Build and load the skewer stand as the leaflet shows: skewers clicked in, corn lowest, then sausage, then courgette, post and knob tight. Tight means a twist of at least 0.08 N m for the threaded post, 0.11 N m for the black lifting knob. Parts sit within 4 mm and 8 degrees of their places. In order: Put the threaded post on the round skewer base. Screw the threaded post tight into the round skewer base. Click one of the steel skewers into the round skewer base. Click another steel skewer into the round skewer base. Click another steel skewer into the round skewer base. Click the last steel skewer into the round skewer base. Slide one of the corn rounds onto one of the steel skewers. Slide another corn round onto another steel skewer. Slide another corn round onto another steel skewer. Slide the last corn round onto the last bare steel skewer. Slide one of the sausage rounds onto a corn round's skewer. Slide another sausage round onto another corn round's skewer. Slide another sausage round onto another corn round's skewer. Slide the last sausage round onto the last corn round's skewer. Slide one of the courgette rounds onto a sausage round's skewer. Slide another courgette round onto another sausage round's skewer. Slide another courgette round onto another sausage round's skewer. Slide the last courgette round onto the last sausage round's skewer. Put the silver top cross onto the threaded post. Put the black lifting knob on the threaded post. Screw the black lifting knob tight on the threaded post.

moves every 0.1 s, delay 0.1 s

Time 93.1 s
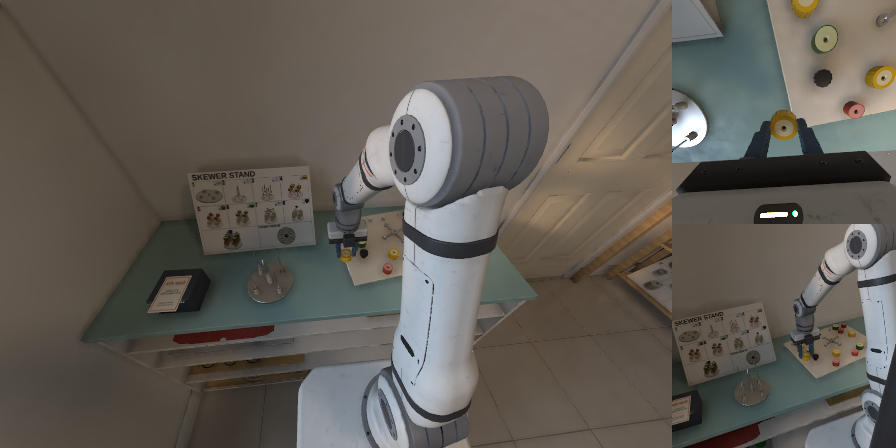C543 R506644364500600500599499517038e528525297

R443483498499481500500
R443484499499481501500
R443485499500481501500
R444484498500482501500
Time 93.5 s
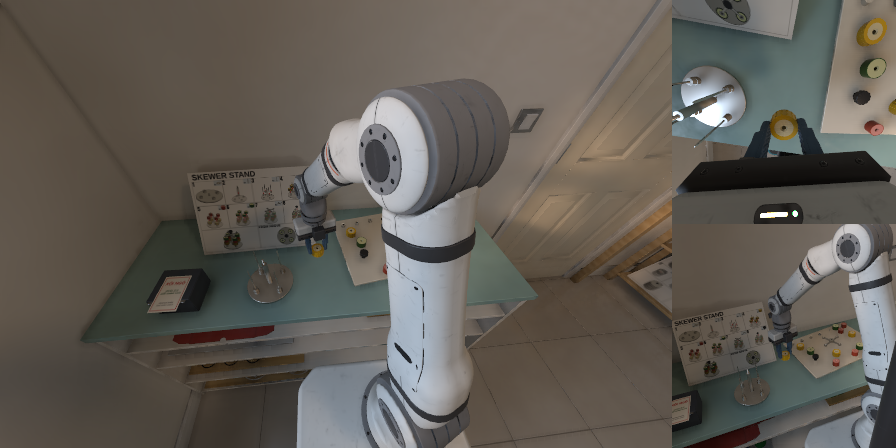C543 R483638363500600500591500542038e521526297

R444484498500484501500
R443484499500486501500
R443485500500490500500
R443486499500495500500
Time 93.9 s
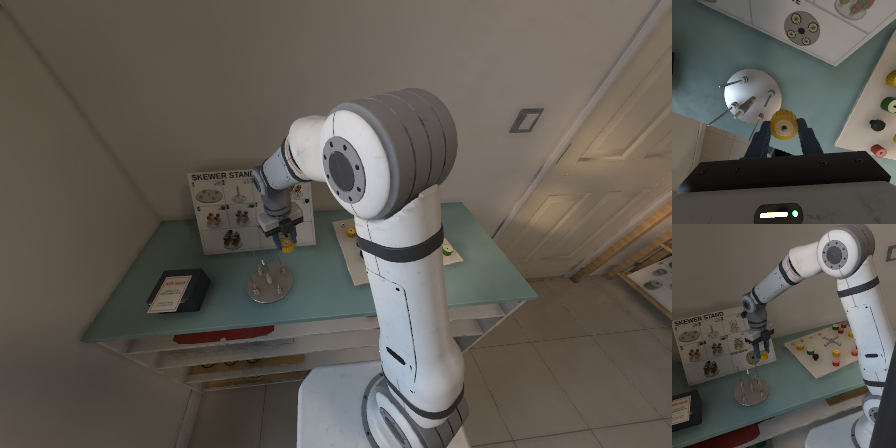C543 R463632362500600500581500558038e514527298

R447490499
R452494499500499501500
R465503499
R478511500
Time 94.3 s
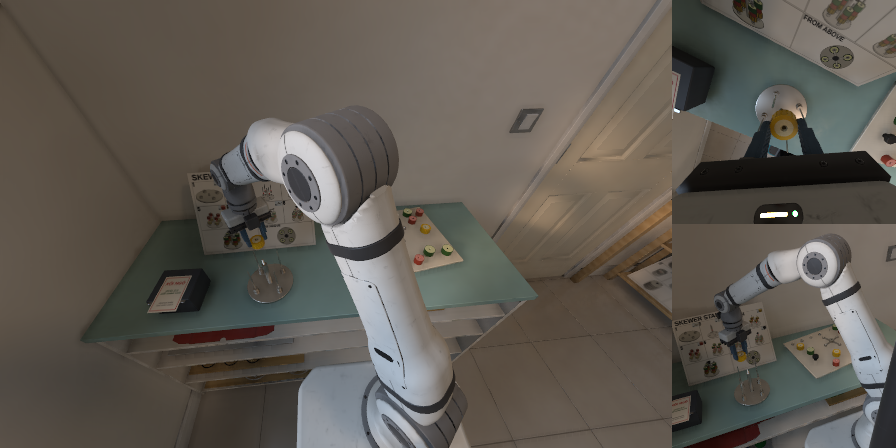C543 R441629362500600500579499561038e502533302

R490514500
R497512500
R500507500
hold
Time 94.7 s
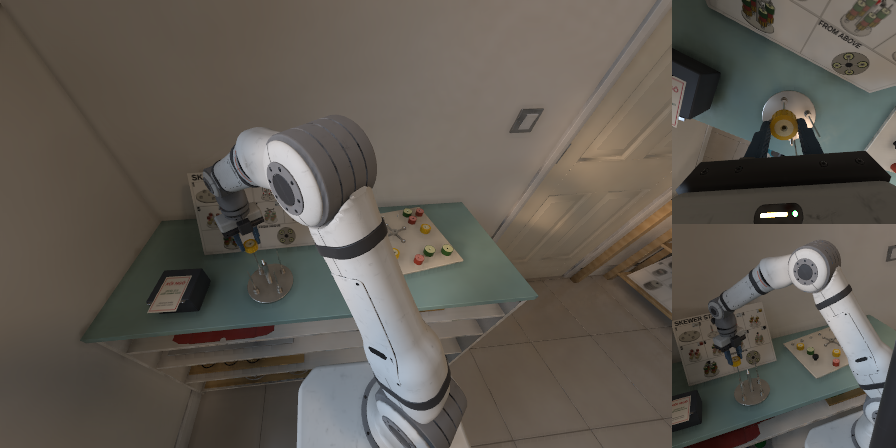C543 R439634362500600500580500561038e499535304

hold
hold
R500506499
R500513499
R500520499
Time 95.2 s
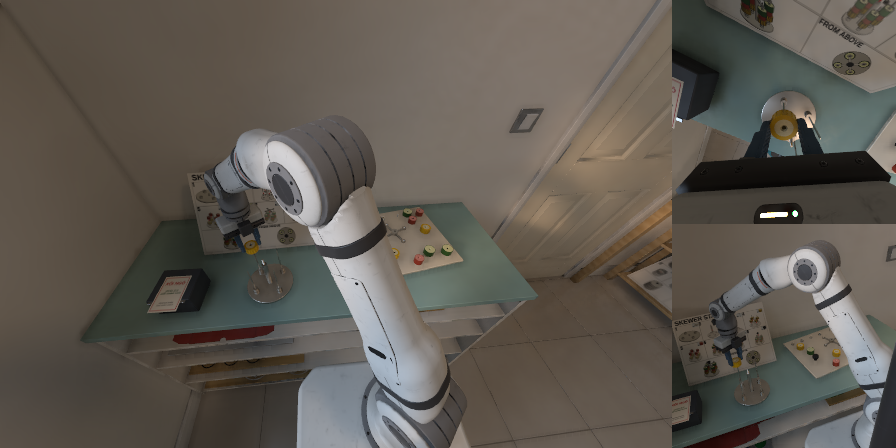C543 R439635362500600500580500561038e499535304

R500524500
R500528500
R500531500
R500532500
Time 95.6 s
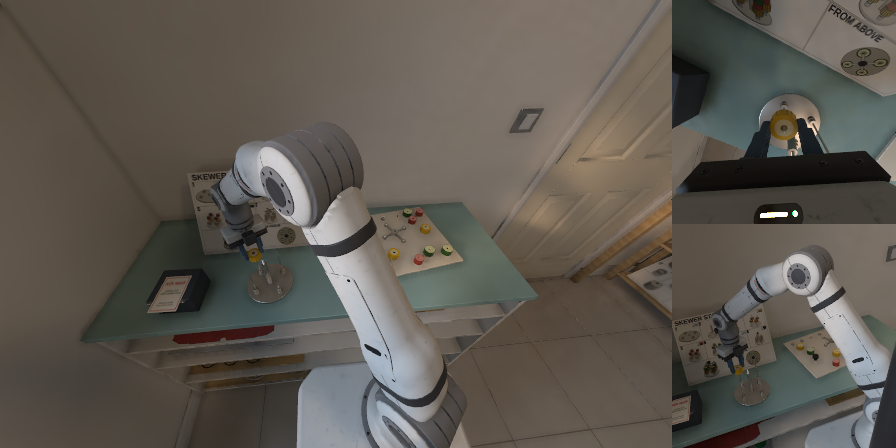C543 R439647362500600500580500561038e495539307

R501531499
R501526500
R500519500
R500513500
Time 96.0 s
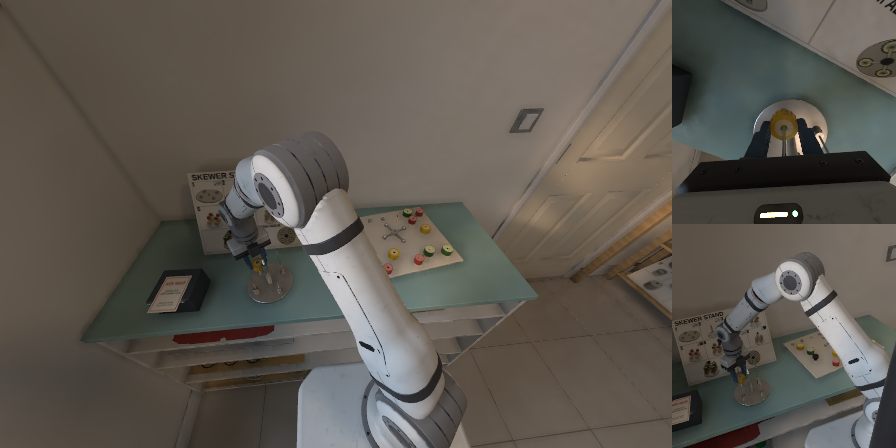C543 R439658362500600500580500561038e492542311

R500509500
hold
R500503500
hold
hold
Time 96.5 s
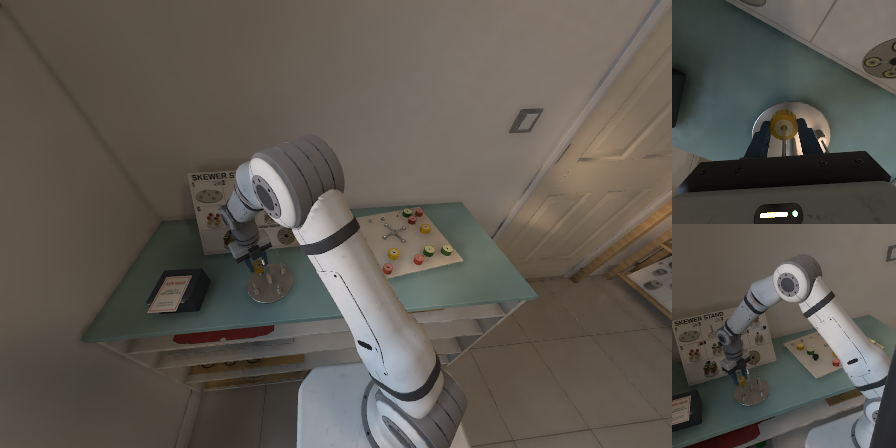C543 R439659362500600500580500561038e491543312

R500500500
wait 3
R500500500500500500514
R500500500500500500512
hold
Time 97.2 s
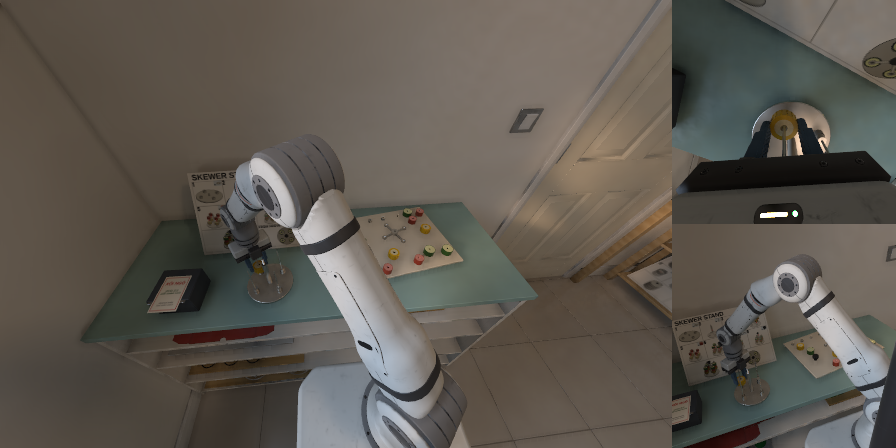C543 R439659362500600500580500561038e491543311

hold
R500496500
R500487500
R500474500
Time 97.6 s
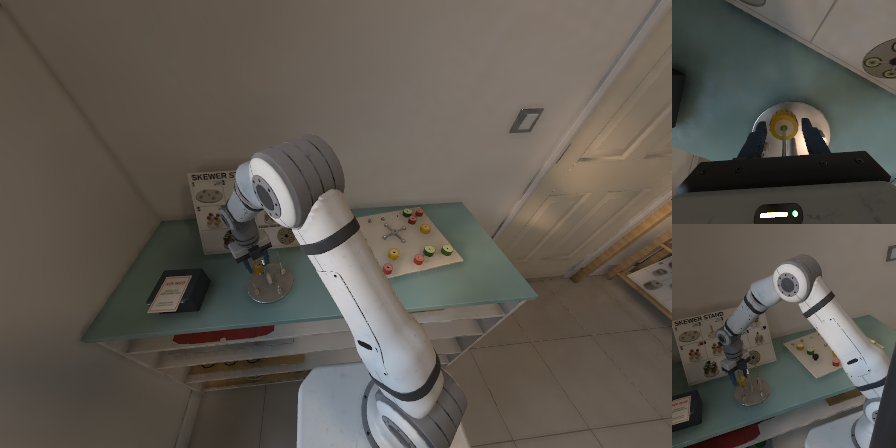C543 R439659362500600500580500561050e491543311

R500458500
R501450500500502500500
R504450503500505500500
R513462508499508500512
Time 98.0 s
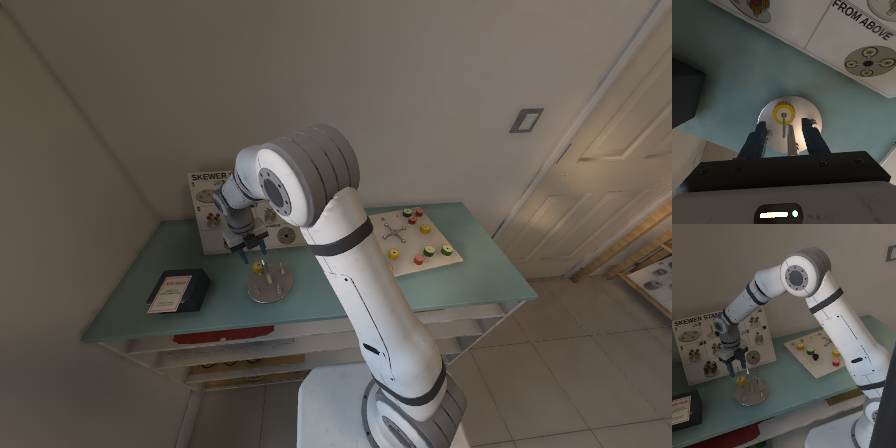C543 R439642362500600501581500559050e498536305

R526479516499510500500
R540494523500511499500
R548503527500514499500
R550506529500516500500
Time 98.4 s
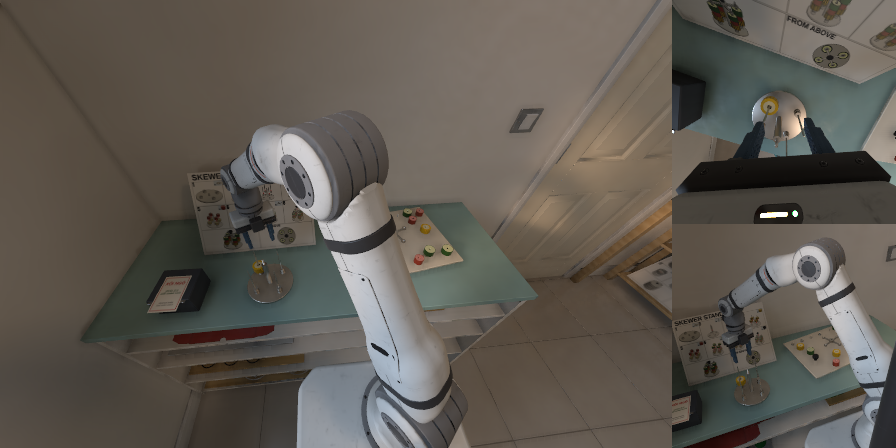C543 R451634369500600500588500547062e505534306

R551508529500517500500
R551508530500517500500
R552508529500517499500
R552508529500516499500
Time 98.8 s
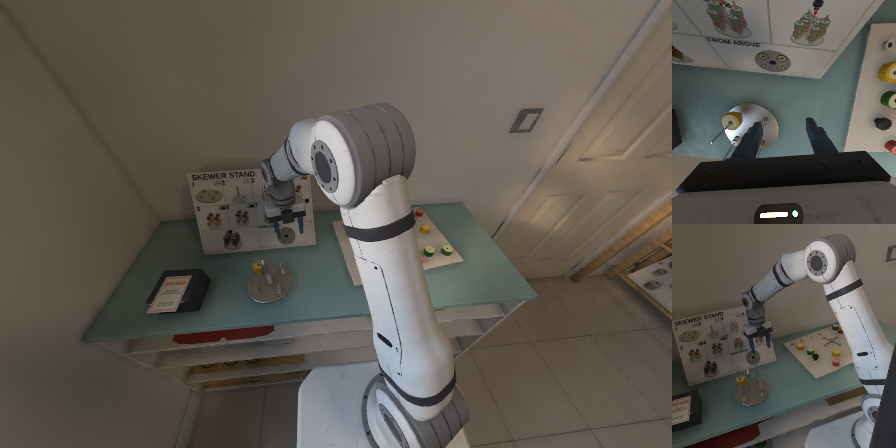C543 R471638381499600500597501525062e513534312

R552508529501515499500
R552508529501514500500
R552508529500512500500
R552507529500509500500
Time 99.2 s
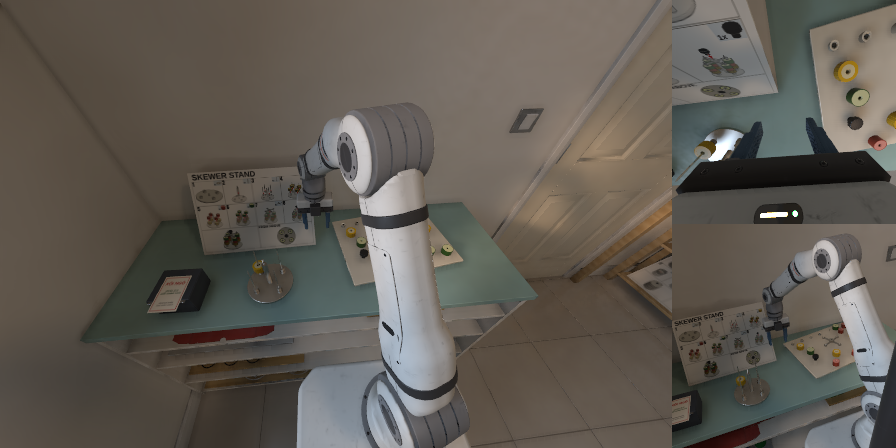C543 R492641393500600500600500504062e521536318

R551507529
R548512527
R540523524
R530532518
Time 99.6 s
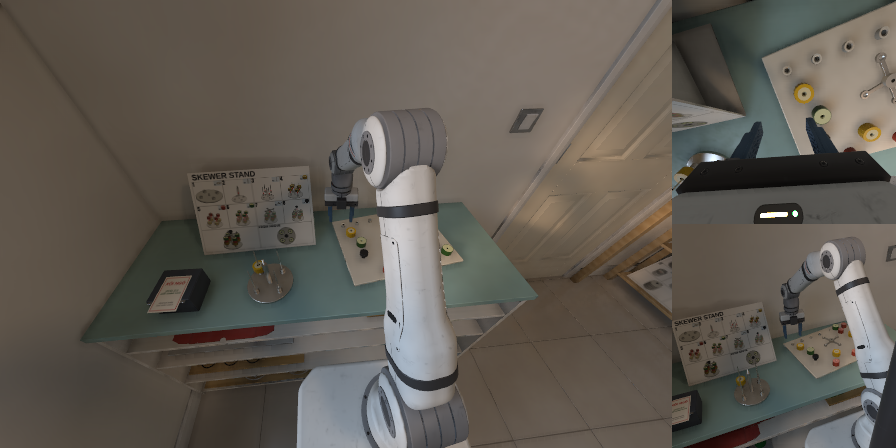C543 R510644403499600500600501499062e526539324

R516533510
R506527504
R501520500
R500513500
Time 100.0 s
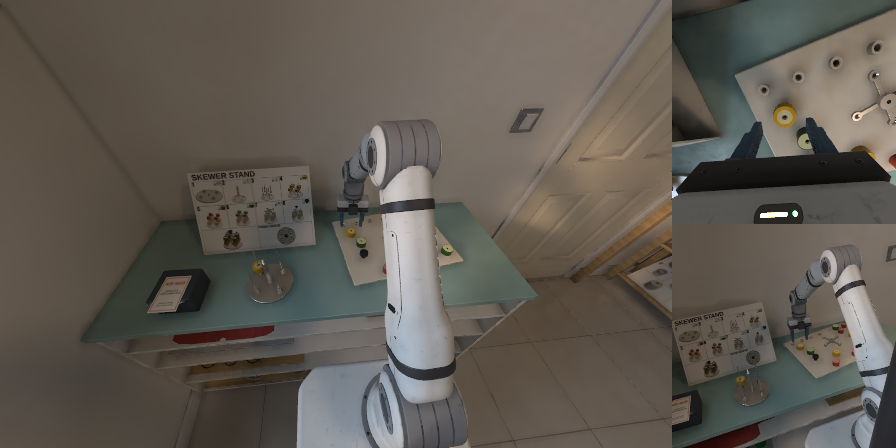C543 R518657408500600500600500499062e529545333

R500506500
hold
hold
R500506499500501500492
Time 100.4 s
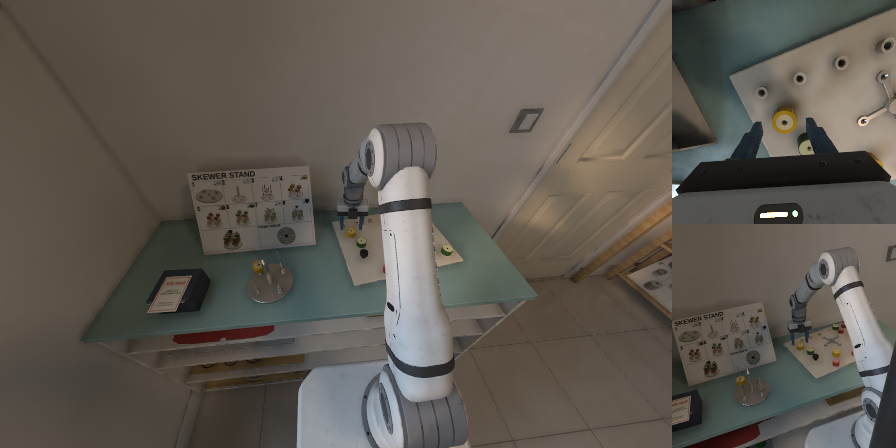C543 R518660408500600500600500499062e529546334

R501511499
R501513499
R500510499
R500506499
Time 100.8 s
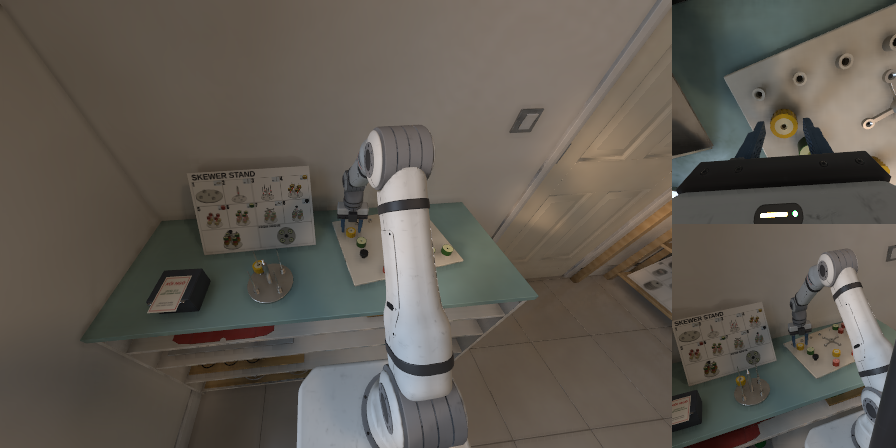C543 R519664408500600500600500498054e528548336

hold
hold
R500500500500500500460
R500500500500500500460
R500500499500500500460
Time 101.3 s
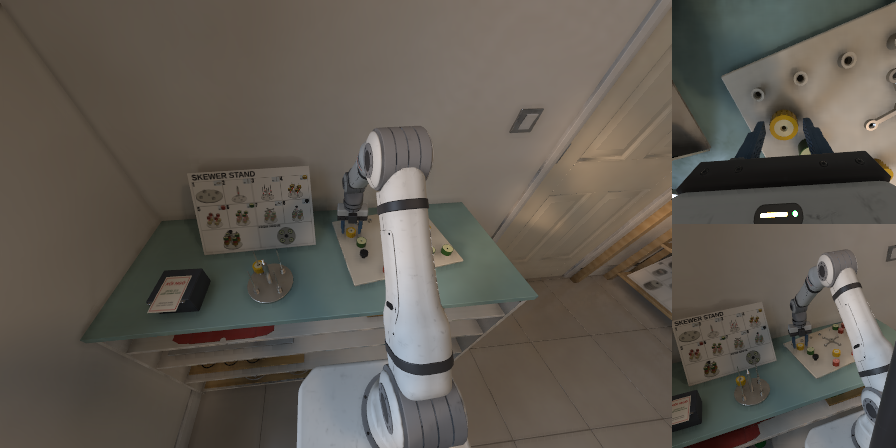C543 R519665408500600500600500498054e528548336

R500499499500500500460
R500499500500500500460
hold
R500500500
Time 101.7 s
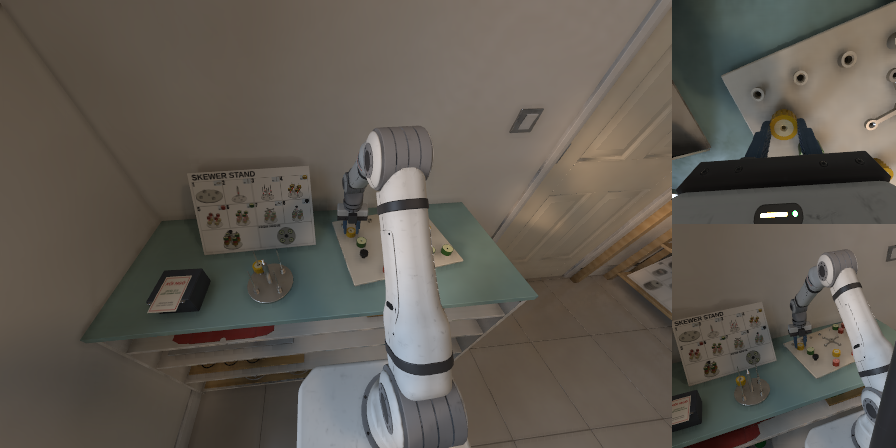C543 R519665408500600500600500498036e528548336

hold
hold
R500489500
R499477499
R493462494
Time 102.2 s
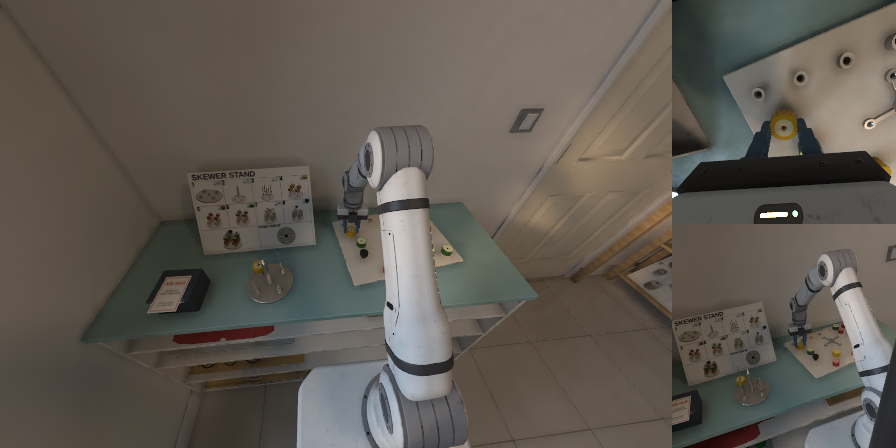C543 R519662408500600500600500498036e528547335

R484456488
R471461479
R461471472
R455478468
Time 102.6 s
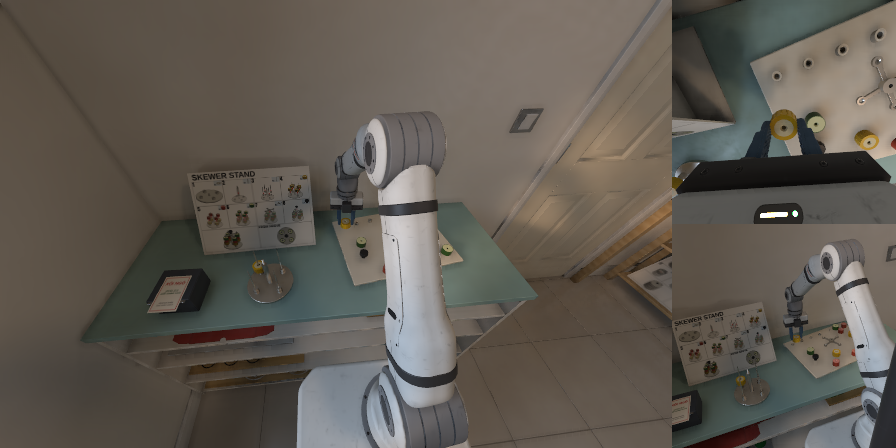C543 R510647402500600500600500498036e527540326

R453480466
R453481465
R454482465
R454482465
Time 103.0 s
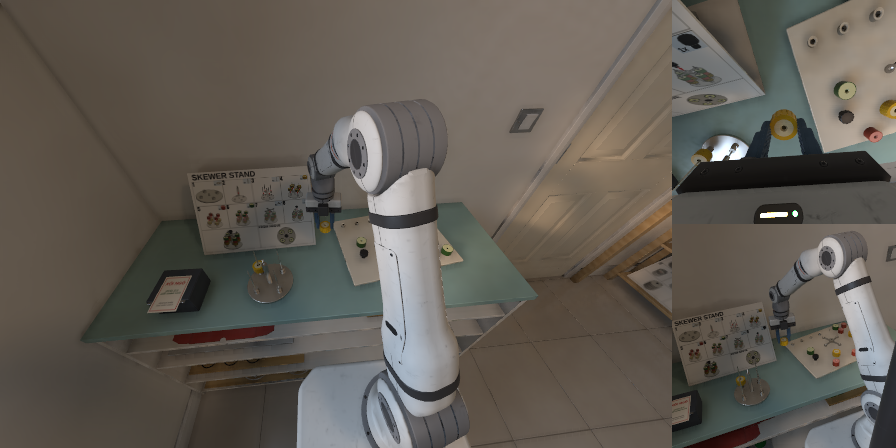C543 R489638386500600500600500498036e519532312

R454481466
R454481467
R454483467
R456486468
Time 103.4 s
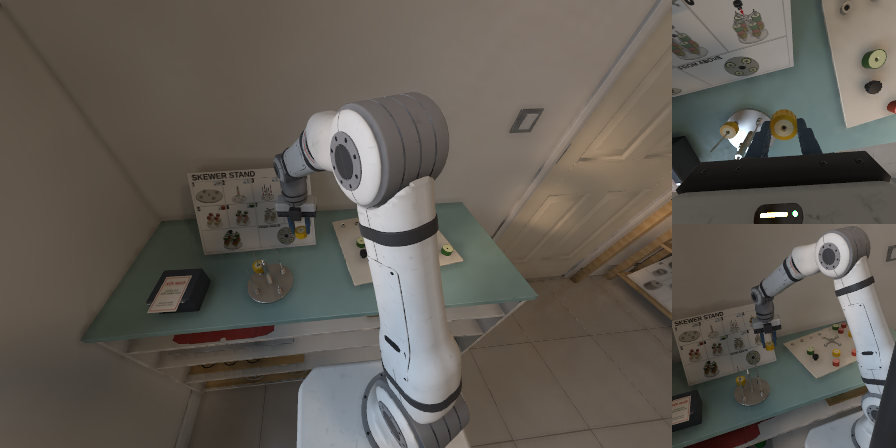C543 R473632374500600500600500498036e516530305

R460491471
R470500478
R480509486
R491514494
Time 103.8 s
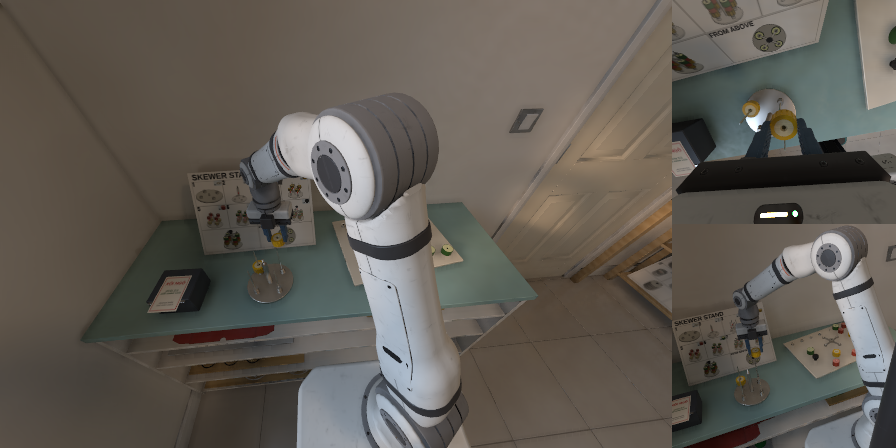C543 R458630363500600500600500498036e510529300

R497513498
R500508500
hold
hold
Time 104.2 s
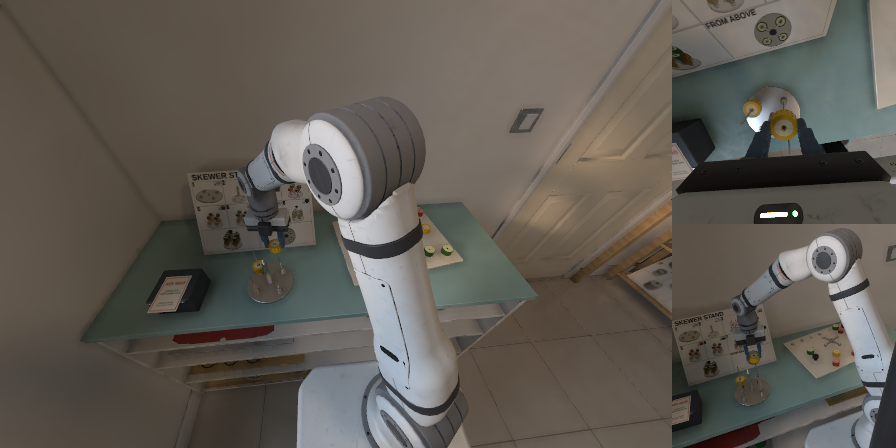C543 R457634363500600500600500498036e509530301

hold
R500506500
R500513499
R500520499
R500523499
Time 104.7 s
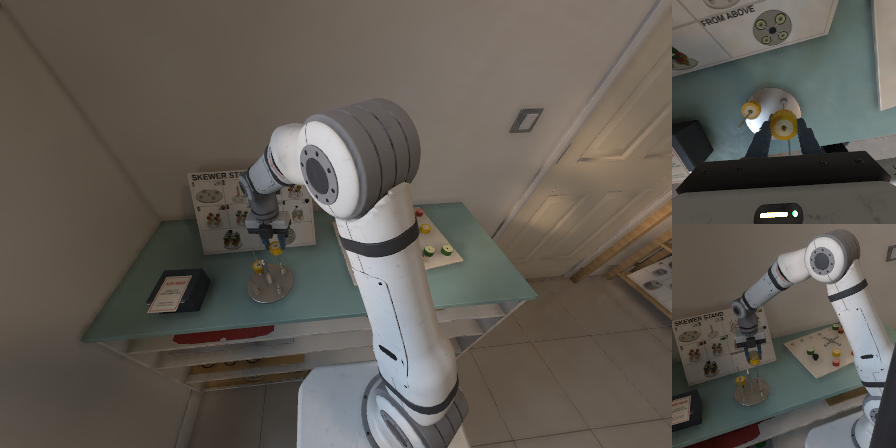C543 R457638363500600500600500498036e508531302

R500527500
R500530500
R500532500
R500531499
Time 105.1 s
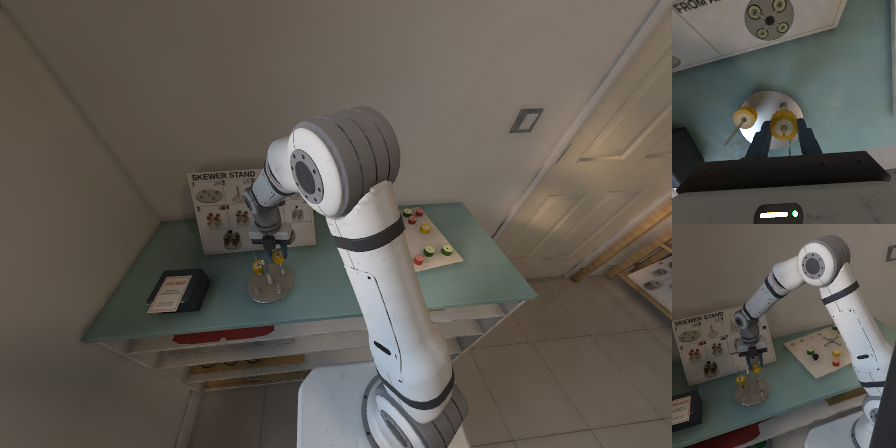C543 R457649363500600500600500498036e505533305

R500526500
R500520500
R500513500
R500509500
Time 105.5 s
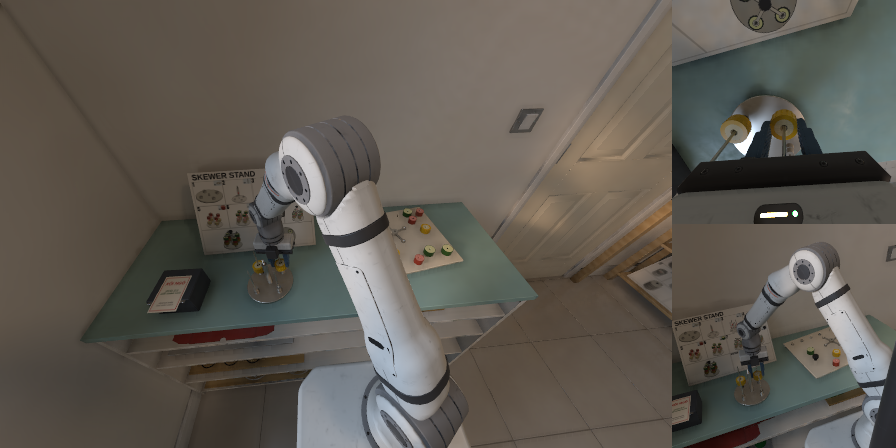C543 R457659363500600500600500498036e501537310

hold
hold
R500500500
hold
hold
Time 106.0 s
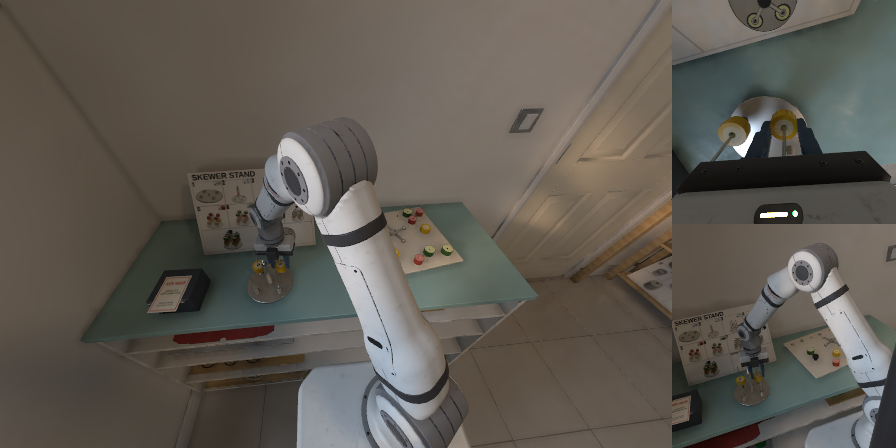C543 R457660363500600500600500498036e501538311

hold
R500500500500500500514
hold
hold
hold
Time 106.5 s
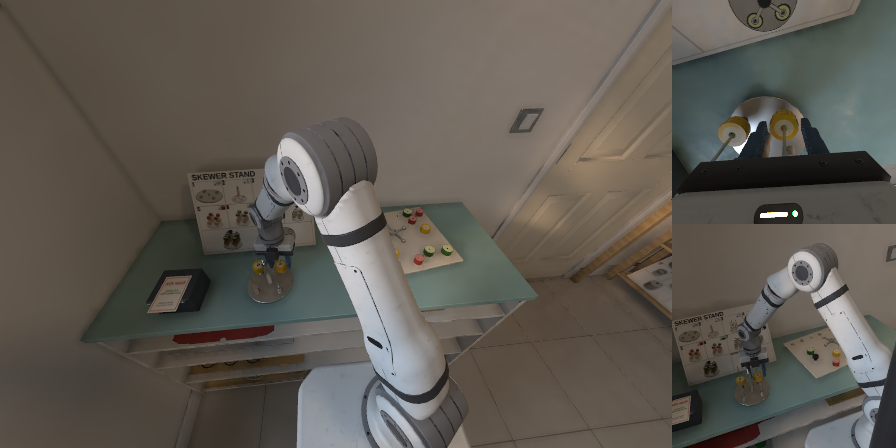C543 R457660363500600500600500498050e501538311

R500499500
R500492500
R500482500
R500467500
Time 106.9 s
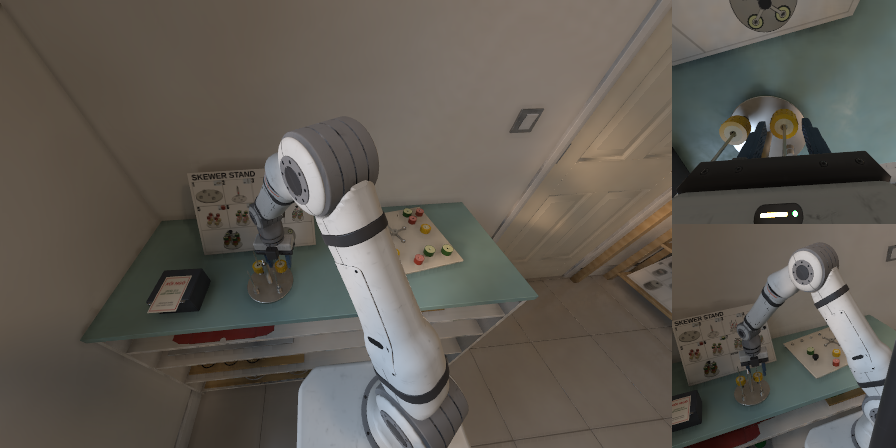C543 R457657363500600500600500498050e502536309

R500454500
R503450500
R508454501500502500512
R521470504500504499500
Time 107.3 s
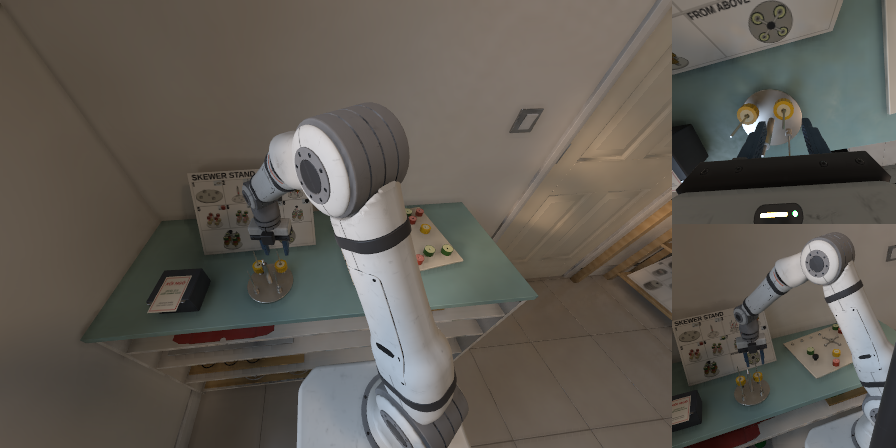C543 R458638363500600500600500497050e509530302

R535485506500504499500
R548498508500505500500
R554504509500506500500
R557507510500506500500
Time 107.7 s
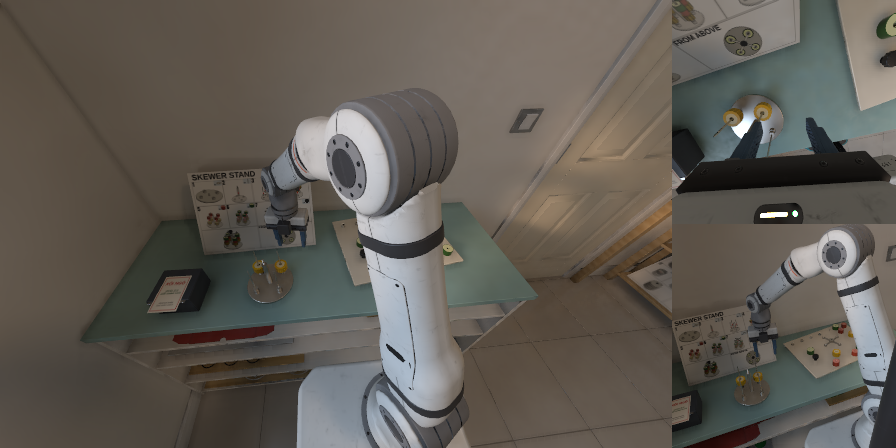C543 R473635365500600500600500491062e515528299

R557508510500506499500
R557507510500507499500
R557506509500507499500
R556506510500507500500
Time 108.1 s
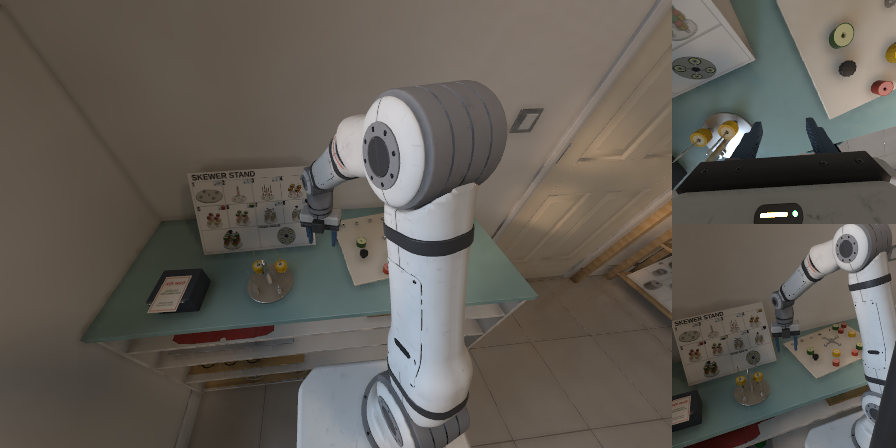C543 R495638369500600500598500482062e523526299

R557507510500506500500
R557507510500506499500
R557507510500506499500
R557507511500505499500
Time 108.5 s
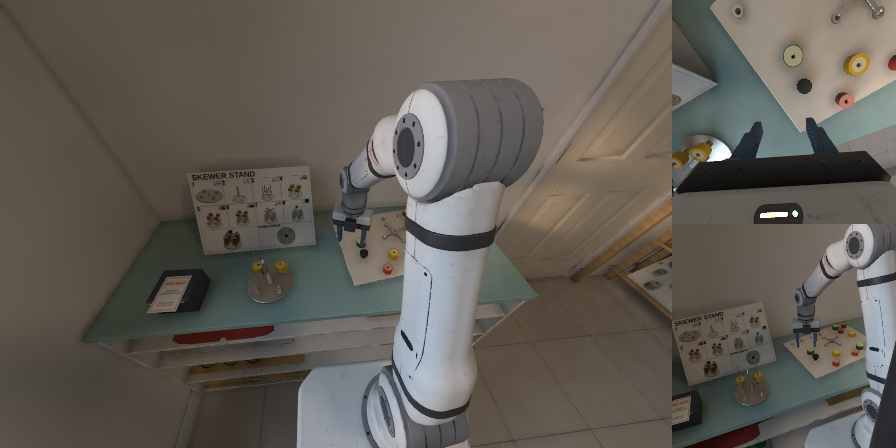C543 R521641374500600500596500472062e533526301

R558507511500504499500
R558508511
R557509510
R550518508
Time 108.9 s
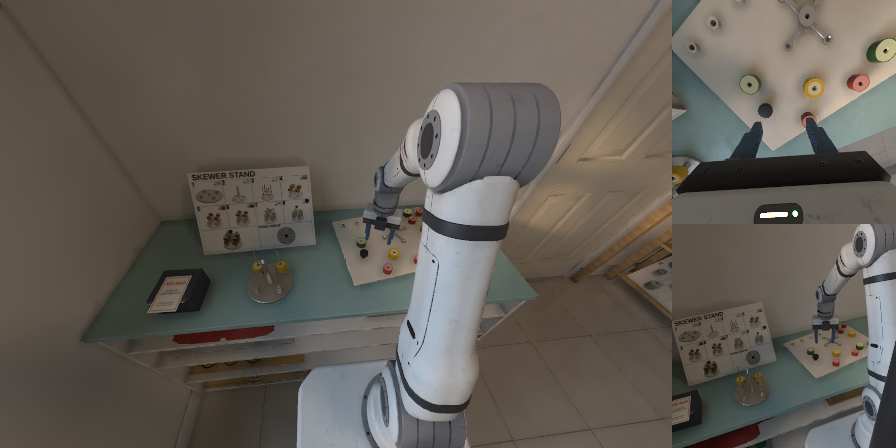C543 R544644378500600500595500469062e540527306

R540528507
R525532505
R512529503
R503522500
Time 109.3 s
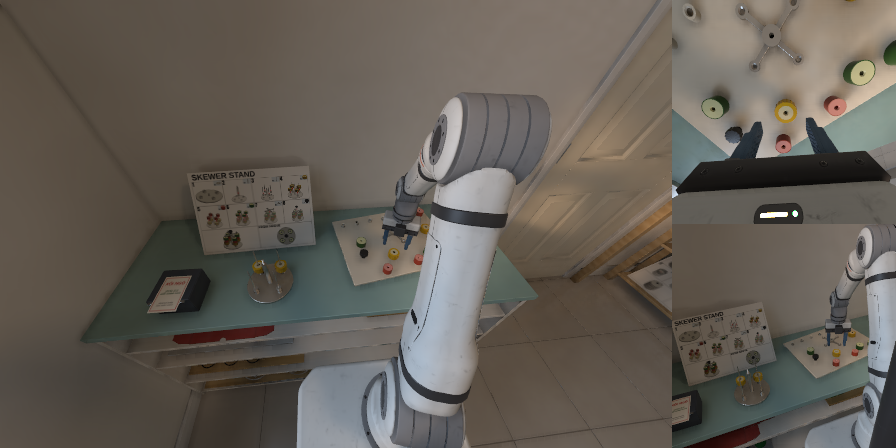C543 R556655380500600500595500469062e545532314

R500515500
R500509500
hold
hold
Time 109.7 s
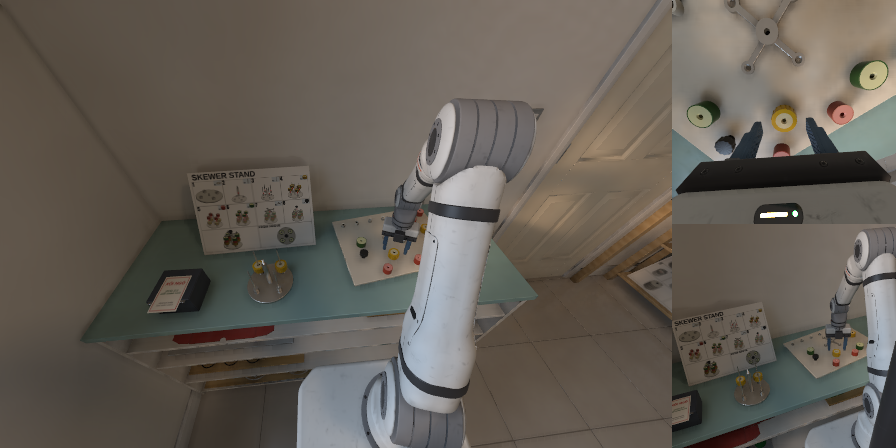C543 R556660380500600500595500469062e546533317

hold
R500505500500500500492
R500511501
R501514501
R501511501
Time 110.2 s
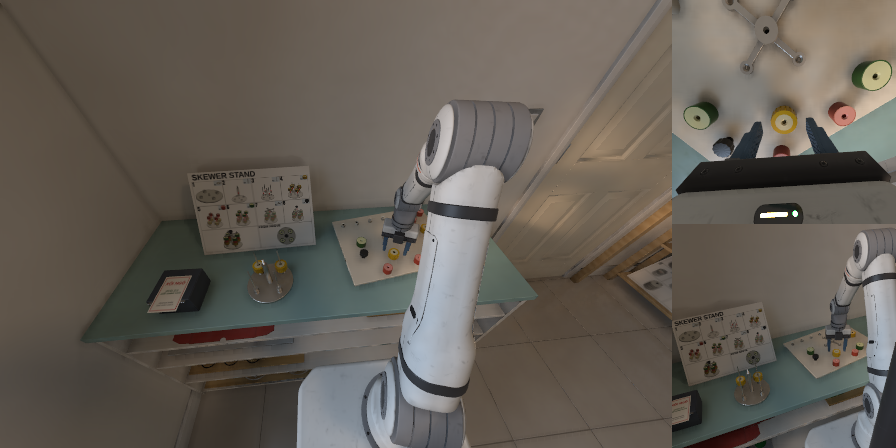C543 R556662380500600500595500469062e546534319

hold
hold
R500500500
R500500500500500500460
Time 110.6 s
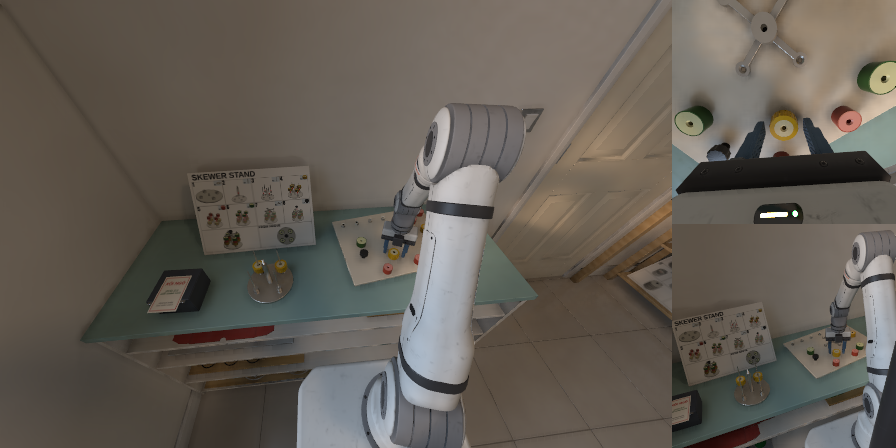C543 R557665380500600500595500469054e547536320

R500501500500500500460
R500500500500500500460
R500500500500500500462
hold
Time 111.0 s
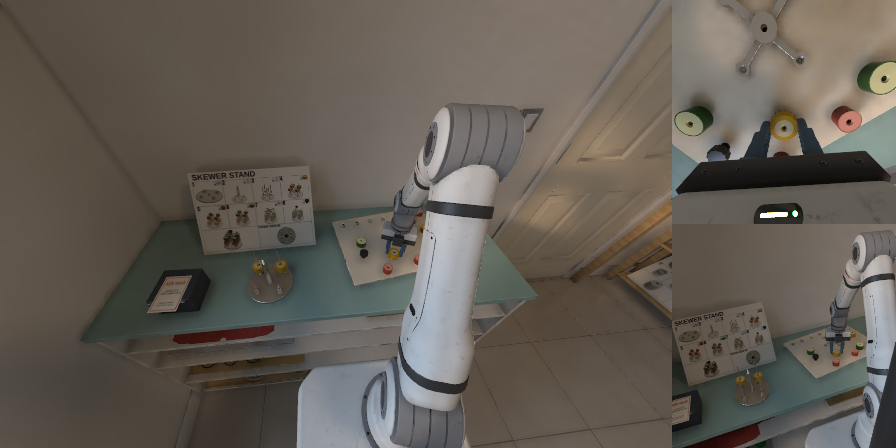C543 R557665380500600500595500469037e547536321

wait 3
R500489500
R498477500
R492465497
R482461494500498500500
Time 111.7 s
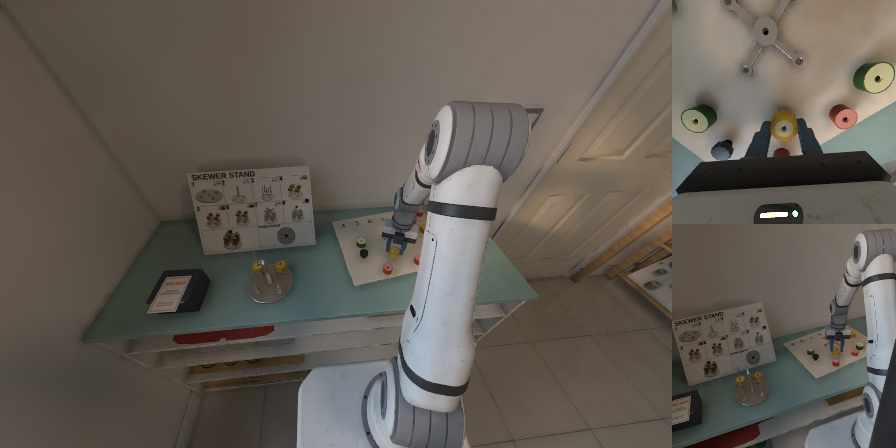C543 R556661380500600500595500469037e546534318

R468467490500497500500
R455476486500496500500
R447485483500496501500
R444487482500495501500
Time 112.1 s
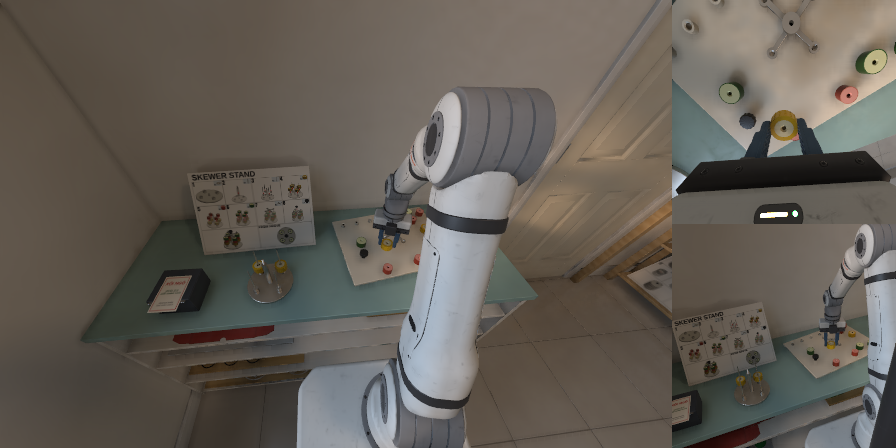C543 R542647376501600500596499473037e538527304

R444488482500495501500
R444488482499495500500
R444489482499495501500
R445489482500494501500
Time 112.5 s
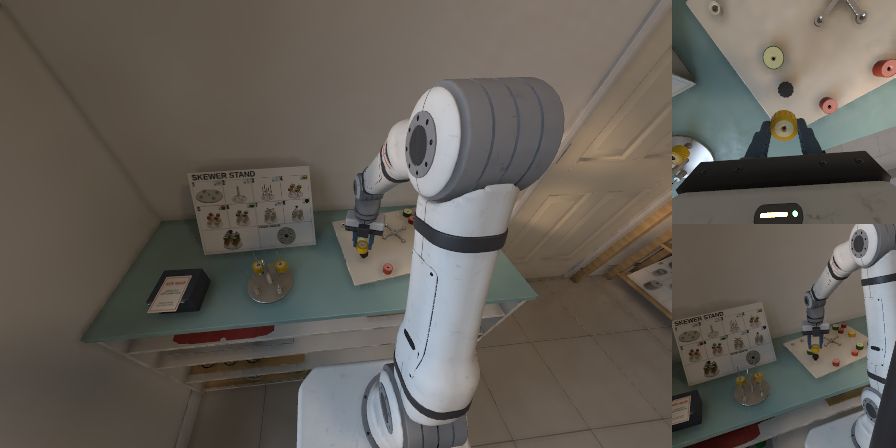C543 R522643369501600500598499479037e533525298

R445488483500494501500
R444488484500494501500
R444489484499494501500
R444489484500495501500
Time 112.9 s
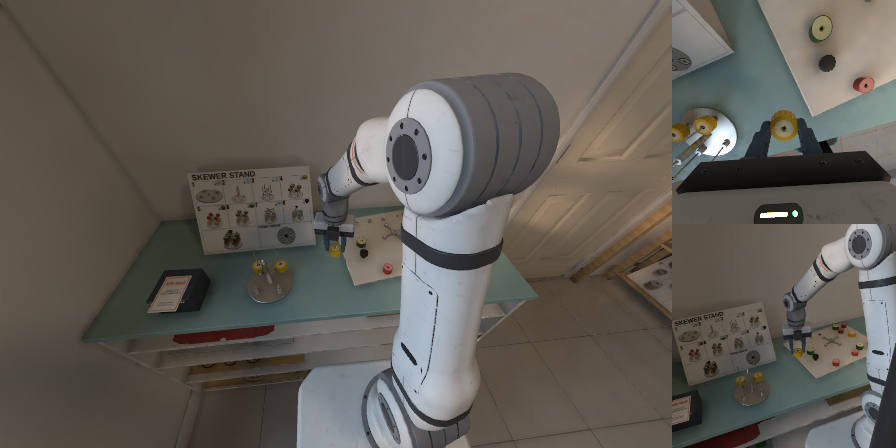C543 R497637362501600500599499488037e526524292

R444489483500495500500
R444488483500495500500
R444489483499495501500
R444488483499496501500
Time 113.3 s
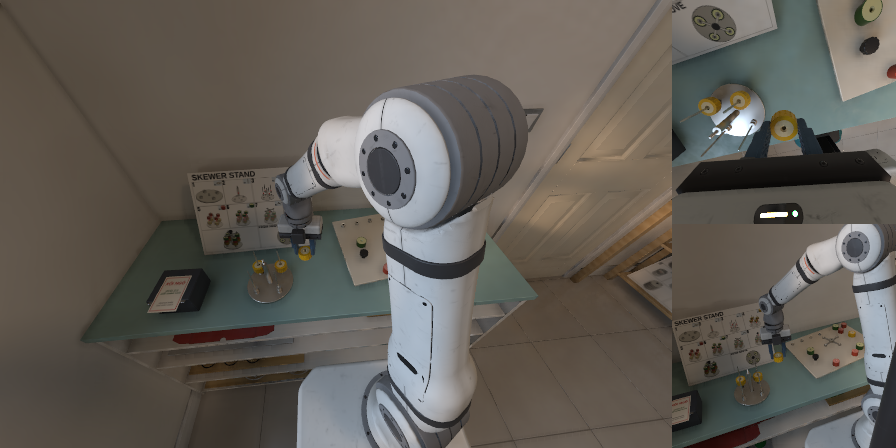C543 R475633355501600501600499495037e519524291

R443489483
R443490484500499501500
R447494485500499501500
R453498486
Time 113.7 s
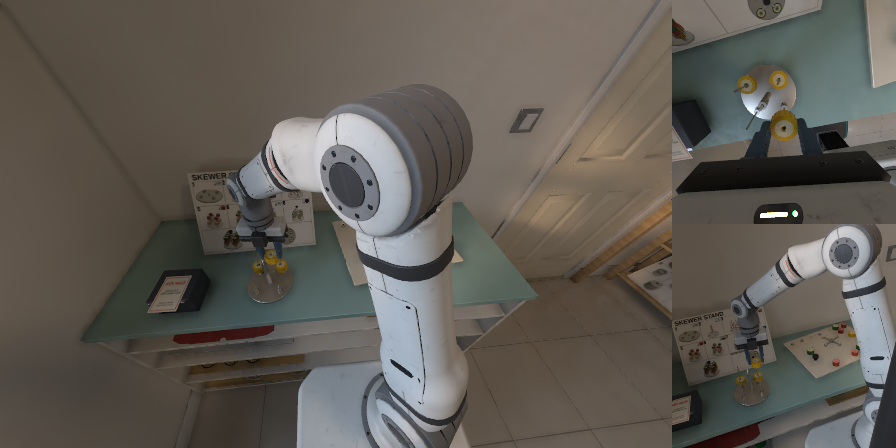C543 R453628348501600500600499498037e510526291

R465506489
R477512493
R490514497
R497512499
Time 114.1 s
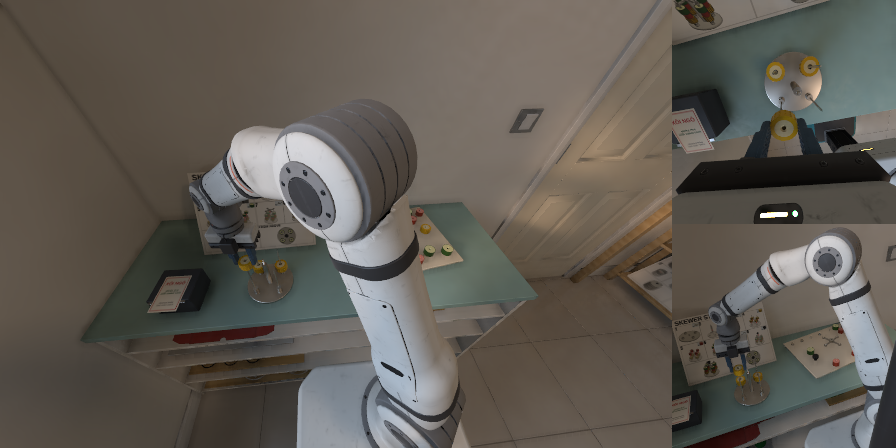C543 R440631344501600500600499498037e505529293

R500507499
hold
R500501500
hold
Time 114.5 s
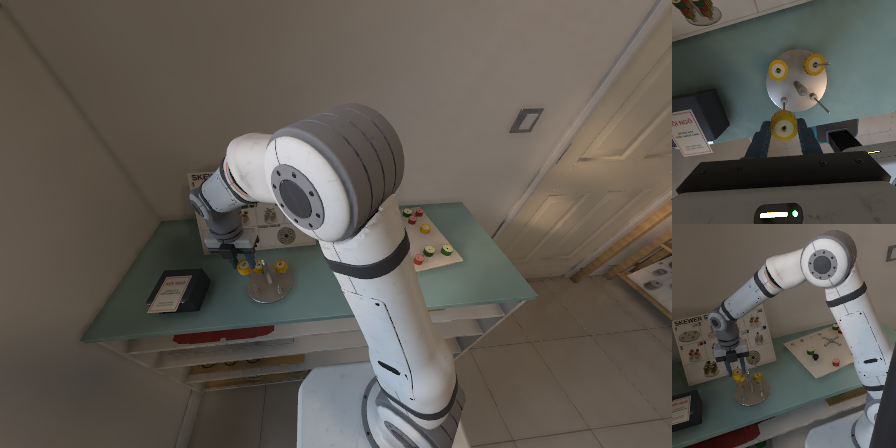C543 R439634344500600500600500498037e503530294

hold
hold
R500505500
R500512500
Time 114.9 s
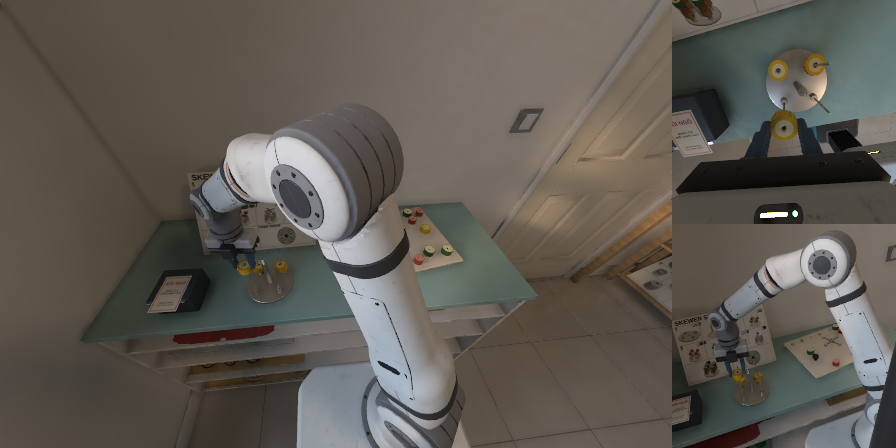C543 R439635344500600500600500498037e503530294

R500519499
R500523499
R500527499
R500530500
